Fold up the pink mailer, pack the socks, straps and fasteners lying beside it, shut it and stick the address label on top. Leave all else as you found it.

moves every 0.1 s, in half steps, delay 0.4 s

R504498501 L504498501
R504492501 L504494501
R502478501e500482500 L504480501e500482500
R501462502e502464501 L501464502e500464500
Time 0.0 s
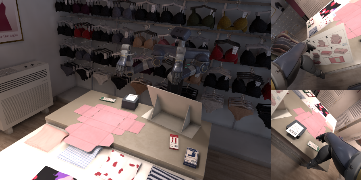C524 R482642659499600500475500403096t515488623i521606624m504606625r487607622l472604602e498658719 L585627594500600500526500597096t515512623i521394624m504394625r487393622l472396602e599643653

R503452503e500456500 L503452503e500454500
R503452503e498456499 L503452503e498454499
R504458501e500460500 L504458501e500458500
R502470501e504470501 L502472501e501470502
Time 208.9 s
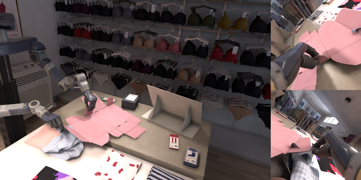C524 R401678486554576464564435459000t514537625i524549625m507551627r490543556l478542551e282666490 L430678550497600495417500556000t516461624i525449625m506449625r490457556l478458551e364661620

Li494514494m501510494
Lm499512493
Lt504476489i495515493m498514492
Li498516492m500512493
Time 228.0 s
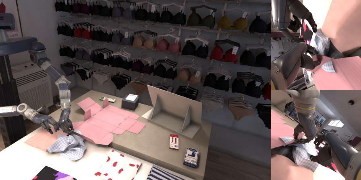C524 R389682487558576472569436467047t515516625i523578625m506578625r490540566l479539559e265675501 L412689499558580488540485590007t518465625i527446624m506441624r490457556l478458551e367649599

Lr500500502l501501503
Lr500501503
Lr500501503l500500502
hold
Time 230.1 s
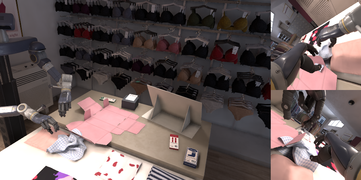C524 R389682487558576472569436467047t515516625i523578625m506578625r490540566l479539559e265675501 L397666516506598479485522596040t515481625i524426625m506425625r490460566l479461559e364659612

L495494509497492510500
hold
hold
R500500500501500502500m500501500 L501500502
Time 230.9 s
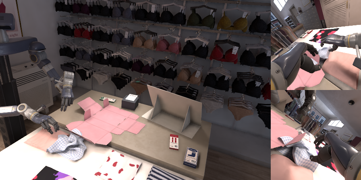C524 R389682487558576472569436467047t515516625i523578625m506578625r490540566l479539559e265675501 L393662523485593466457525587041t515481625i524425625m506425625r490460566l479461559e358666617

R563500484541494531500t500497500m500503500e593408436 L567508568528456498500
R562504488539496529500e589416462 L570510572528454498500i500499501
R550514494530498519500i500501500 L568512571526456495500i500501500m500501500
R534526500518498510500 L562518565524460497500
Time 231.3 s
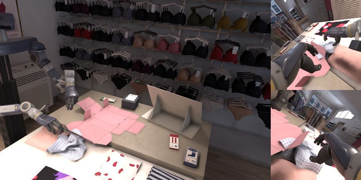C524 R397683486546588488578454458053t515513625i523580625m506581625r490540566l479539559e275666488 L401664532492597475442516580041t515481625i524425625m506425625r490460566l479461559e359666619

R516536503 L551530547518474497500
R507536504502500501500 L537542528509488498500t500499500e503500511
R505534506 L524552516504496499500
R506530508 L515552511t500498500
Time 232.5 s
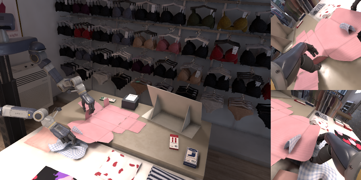C524 R413699486528595515586482452058t515511625i523583625m506583625r490540566l479539559e297652484 L426686554500600500413500550036t515478625i524427625m506428625r490460566l479461559e359666624

Rt500504500i500495500m500495500 Lt500494500i500504500m500505500
Rt500504500i500495500m500495500 Lt500495500i500504500m500505500
Rt500504500i500495500m500495500 Lt500495500i500504500m500505500
Rt500505500i500495500m500495500 Lt500495500i500504500m500505500
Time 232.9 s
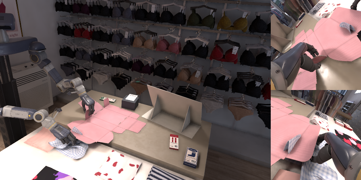C524 R413700486528595515586482452050t515514625i524579625m506579625r490540566l479539559e297652485 L426688554500600500413500550027t515474625i524431625m506432625r490460566l479461559e358667624

Rt500505500i500495500m500495500 Lt500495500i500504500m500505500
Rt500505500i500495500m500495500 Lt500494500i500504500m500505500
Rt500505500i500495500m500495500 Lt500494500i500504500m500505500
Rt500506500i500495500m500495500 Lt500494500i500504500m500505500
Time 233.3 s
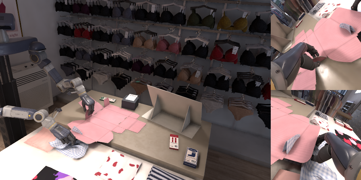C524 R413700487528595515586482452040t515518625i524574625m506573625r490540566l479539559e298652485 L426688554500600500413500550016t515467625i524436625m506438625r490460566l479461559e358667624

Rt500506500i500495500m500495500 Li500505500m500505499
Rt500506500i500494500m500495500 Lt500498499i500505500m500501499
Rt500506500i500494500m500495500 Li500505500m500500499
Rt500506500i500494500m500495500 Lt500497499i500502500m500501499
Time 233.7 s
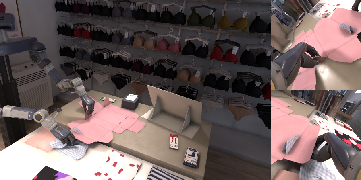C524 R413700487528595515586482452028t515524625i524568626m506567625r490540566l479539559e297652485 L426688554500600500413500550004t515461625i524441625m506444626r490460566l479461559e358667624

R498494501t500507499i500493499m500495499 Lt501486495i498504498m500507497r500500499l500500499
R498490499t500508499i500492499m500494500 Lt503475490i497509496m499511495r500500497l501500498
R497488497t500508499i500492499m500494500e504488493 Lt504468485i497513494m499514493l501500497
R497486495t500508499i499492499m500495500 Lt504470485m499514492r500500497
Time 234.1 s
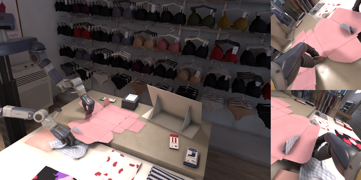C524 R413700487528595515586482452018t515530625i524563626m506562626r490540566l479539559e297652485 L426688554500600500413500550001t515461625i525445626m506445625r490460566l479461559e358667624

R497490497t500502499i499497499m500493499 Lm498515492r500500497l501500497
Rt500502499m500493499 Li496513494r500500497
Rm500493499 Lr500500497l500499498
Rt500508498i499495499m500496498 Lr500500497l500500498
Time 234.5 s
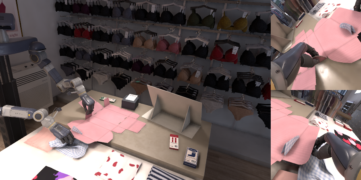C524 R413698486528595515586482451008t515534625i525558627m506556626r490540566l479539559e297651484 L426688554500600500413500550000t516458624i524446625m508446625r490460563l479461557e358667624

Rt501520494i498490497m499492495r500500498l500500498
Rt503530488i497485494m498487491r500500497 Lt504471486r500499498l500499498
R498498499t503532486i496483493m498485491r500500497l501500497
Rt503531486r500500497
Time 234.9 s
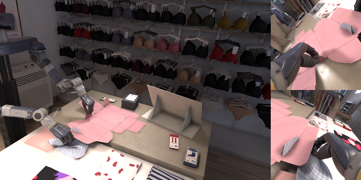C524 R412698486528595515586482452007t515533625i524557626m506552627r490540566l479539559e297651483 L426688554500600500413500550000t515458624i523446625m505446625r490460560l479461554e358667624

Rr500500497l501501497 Lr499499499l500499499
Ri497484493r500500497
Ri497483493m496484491r500500497l500500498
Rt502530486r500501497l500500498 Lr500499499l500499500
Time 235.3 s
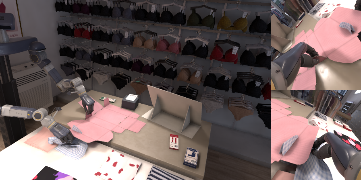C524 R413697485528595514586482452001t517537624i524555626m509552626r490540563l479539557e297651483 L426688554500600500413500550000t515458624i523446625m505446625r491459558l479460552e358667624

Rl500500498
Rt502531486r500501498l500501498
hold
Rr499501498l500501499
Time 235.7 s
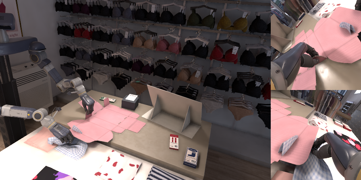C524 R413697485528595514586482451000t517537625i526553626m508552626r490540559l479540554e297651483 L426688554500600500413500550000t514458624i523446625m505446625r490459557l478459551e358667624

Rl500501499
Rr499501499 L498498499t502485494i499507497m500508496
Rl500501500 Lt501500500i500501500m500501500
Rr500501500 L498496499t500501500i500498500m500499500
Lt500502500i500497500m500497500
Lt500502500i500496500m500496500
Lt500509499i500492500m500492500r500501502l500501501
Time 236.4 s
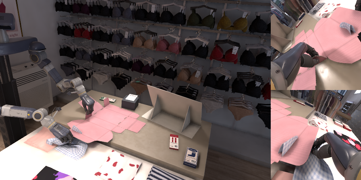C524 R413697485528595514586482451000t517537625i526553626m508552626r490542556l478541551e297651483 L426688554500600500413500550000t514458624i523446625m505446625r490458556l478458551e358667624

Lt501517499i500485500m500485500r500503503l501502505
Lt501516500r500501506l500501503
Lm501492500r500500504l501502503
Lt500504500r500501503l501502503
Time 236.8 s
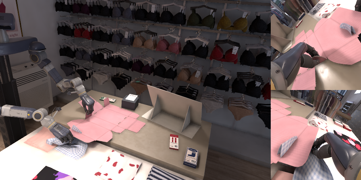C524 R413697485528595514586482451000t517537625i526553626m508552626r490543556l478542551e297651483 L426687554500600500413500550004t514461625i523442625m506443625r490458556l478458551e358667624

Lt500501500r500500502
Lr500500502l500500502
Lr500500502
Lr500500502l500500501
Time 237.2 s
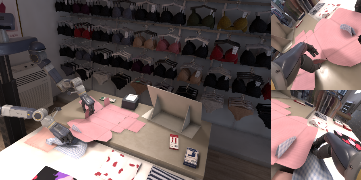C524 R413697485528595515586482451000t516538625i526552626m508552626r490543556l478542551e297651483 L426687554500600500413500550033t515477624i523429625m506429625r490460561l478460555e358667624

L498486499l500500502
L497464497
L494446494
L492438491500502500500
L489442482500514494500
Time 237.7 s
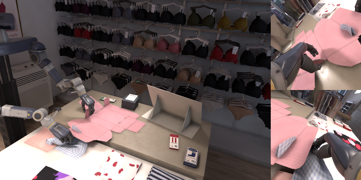C524 R413697485528595515586482451000t516538625i526552626m508552626r490543556l478542551e297651483 L426687554500600500413500550037t515479625i523428625m506428626r490460565l479461558e358667624

Rm496483491 L485450468498532487500
L479462458497544482500e511488503
L477474458498550479500e508494509
Rt503532485 L477484459498552479500
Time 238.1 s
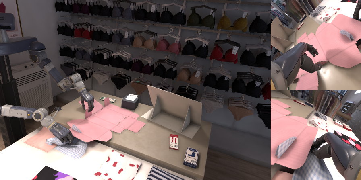C524 R413697485528595515586482451000t516538625i526552626m508552626r490543556l478542551e297651483 L425677553500600500414500550037t515479625i523428625m506428626r490460566l478461560e362663622

L475488459498552479500
R498498501 L475500457496552478500
L477518453496554478500
L478530449498552479500
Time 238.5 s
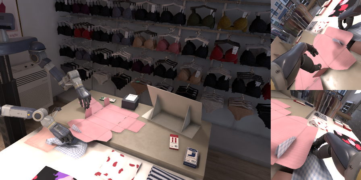C524 R413697485528595515586482451000t516537625i526552625m508551626r490543556l478542551e297651483 L422669544512599497433511574037t515479625i523428625m506428626r490460566l478461560e364661622

L476532447498552480500
L477534445496552480500
L481536446496552478500
L482536451498548480500
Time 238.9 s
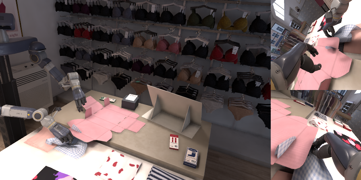C524 R412697485528595514586482451000t516537625i526552625m508551626r490543556l478542551e297651483 L417669534526596488470520593037t515479625i523428625m506428626r490460566l478461560e364662623

L484528457497540482500
L490518472498528487500
L495508490
hold
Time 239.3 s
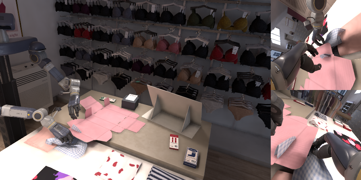C524 R412697485528595514586482451000t516537625i526552625m508551626r490543556l478542551e297651483 L413677521533591475512522597037t515479625i523428625m506428626r490460566l478461560e364661621

hold
hold
L502510499
L506524495t500499500
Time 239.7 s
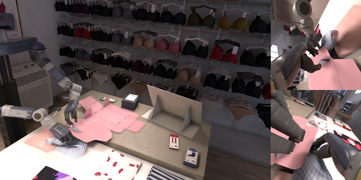C524 R412697485528595515586482451000t516537625i526552625m508551626r490543556l478542551e297651483 L411682514535588467534521592037t515479625i523428625m506428626r490460566l478461560e365660617

L506528494
L508528494t500499500m500501500
L508526494i500501500
L508524494
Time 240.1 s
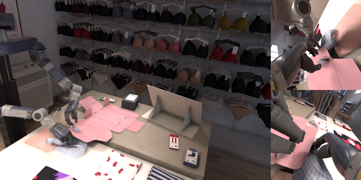C524 R412697485528595514586482451000t516537625i526552625m508551626r490543556l478542551e297651483 L412683514535587467534521592037t515479625i523428625m506428626r490460566l478461560e365660617

L505514497
hold
hold
Lt500496500i500503500m500505500
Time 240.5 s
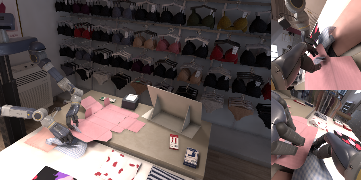C524 R412697485528595514586482451000t516537625i526552625m508551626r490543556l478542551e297651483 L414690512535588467534521592035t515478625i523428625m506428626r490460566l478461560e364660615

Lt500495500i500504500
Lt500495500i500504500m500506500
Lt500495500i500504500m500506500
Lt500495500i500504500m500506500
Lt500495500i500504500m500506500
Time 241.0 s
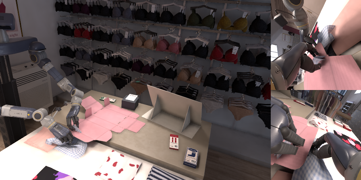C524 R412697485528595515586482451000t516537625i526552625m508551626r490543556l478542551e297651483 L415691511535588467534521592031t515476625i523430625m506431626r490460566l478461560e364660614

Lt500496500i500504500m500506500
Lt500495500i500505500m500506500
Lt500495500i500505500m500506500
Lt500495500i500505500m500506499
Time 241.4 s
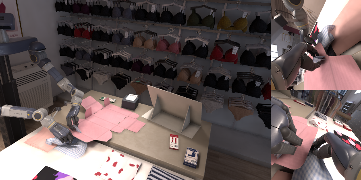C524 R412697485528595515586482451000t516537625i526552625m508551626r490543556l478542551e297651483 L415691511535588467534521592018t515470625i523435625m506439626r490460566l478461560e364660614

Lt499495500i500505500m500507499
Lt499494499i500505500m500507499
Lt499492499i500505500m499506499
Lt500496499i500505500m499503498
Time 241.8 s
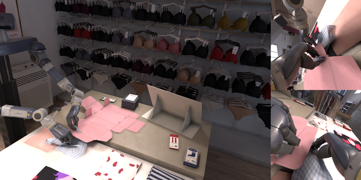C524 R412697485528595515586482451000t516537625i526552625m508551626r490543556l478542551e297651483 L415691511535588467534521592007t516465625i523441625m507445626r490460566l478461560e364660614

Li500506500
Li500506499
Lt501483494i498505497m499511495r500499499l501499499
L497498497498500501500t502472489i496510495m498515492r500500497l501500497
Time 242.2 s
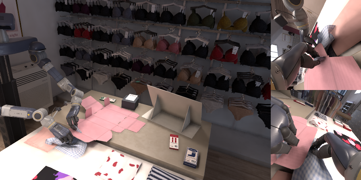C524 R412697485528595515586482451000t516537625i526552625m508551626r490543556l478542551e297651483 L415691511535587467534521592003t515464626i524447626m507446628r490460566l478461560e364660614

L495498490495502503500t504465484i495514493m498519490l501500497
L493498488493500504500r500500497l501500497
L495496488493500504500r500500497l501500497
L493496488495500503500r500500497
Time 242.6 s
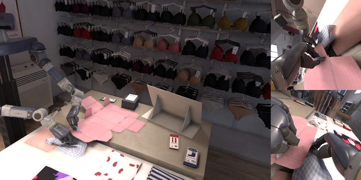C524 R412697485528595515586482451000t516537625i526552625m508551626r490543556l478542551e297651483 L415691511535588467534521592002t515464625i524449626m506446627r490460565l479461559e364660614

L494494486495500503500r500500497l500500498
L492496485493500502500r500499497l500500498
L493496483493500502500l500499498
L493494483494500505500
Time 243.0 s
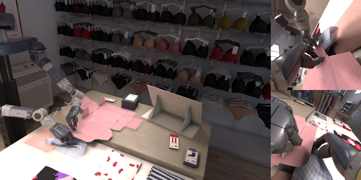C524 R412697485528595514586482451000t516537625i526552625m508551626r490543556l478542551e297651483 L414691509533587463534526590001t513464625i519449625m506448627r490460561l480461555e364660613

L493490483493500502500r499499499l500499499
L491490483493500502500r499499499l500499499
L491490483493500502500
Lr500499499l500499499
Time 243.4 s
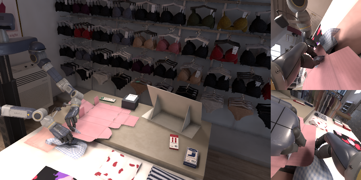C524 R412697484528595514585482451000t516537625i526552625m508551626r490543556l478542551e297651483 L413690506531586460533530590001t513464625i518449625m506448627r491460558l479460553e363660611

L495494490496502501500t505464484
Lr500498499
hold
hold
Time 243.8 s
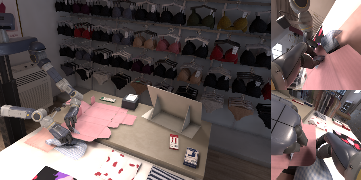C524 R412697483528595514585482451000t516537625i526552625m508551627r490543556l478542551e297651483 L412689503530586458531533589001t514465626i518449625m506448627r490459557l479459552e363660610

L495496496
L496500501497502495500
L496506501499500489500e500502506
L496512499501500484500
L496516499504500478500
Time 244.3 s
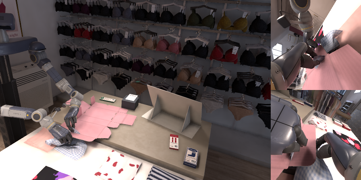C524 R412697483528595515585482451000t516537625i526552625m508551627r490543556l478542551e297650483 L412689503529585457532534589001t513465626i518449625m506448627r490457556l478458551e363660610

L498518499505500476500
L499520498505500476500
L499522498506498479500
L499518498506498487500
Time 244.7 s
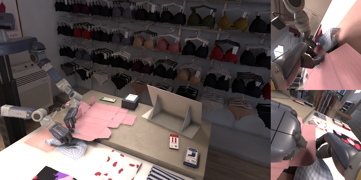C524 R412697484528595515585482451000t516537625i526552625m508551627r490543556l478542551e297650483 L412691504537583458534530589001t514464625i518448625m506448627r490457556l478458551e362661612

hold
hold
L500510500
hold
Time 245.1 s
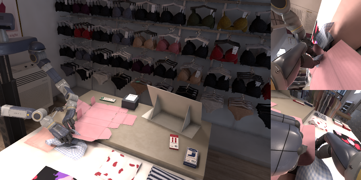C524 R412697484528595514585482451000t516537625i526552625m508551627r490543556l478542551e297651483 L413694504550578463537520591000t514463625i518447626m506448627r490457556l478458551e361663613

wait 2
R500498506t502529487i495487494m497485491
R499498504t501520493i496492497m498492495r500499502l501498502
R499496504t499499499i499505500m499508499r500498506l501498506
R501494504t500500499i500506500m500505499r500498509l501498507
R503492505t500490500i500512500m500514499
